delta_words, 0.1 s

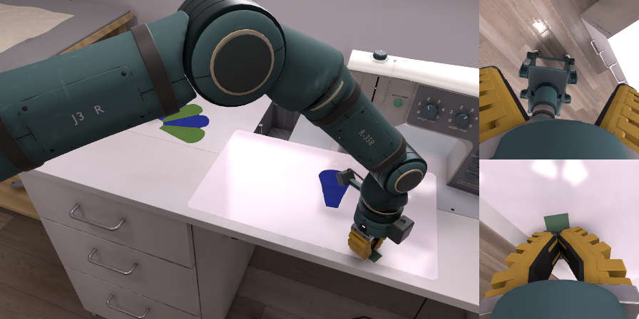R 238 575 434, 0 100 0, 78 0 63, 0. L -695 274 613, 0 100 0, 91 0 41, 87. Camera 587, 1 65 76, 100 -1 0

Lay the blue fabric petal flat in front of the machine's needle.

R down 2 away 1 cw 4 L right 0 open 1
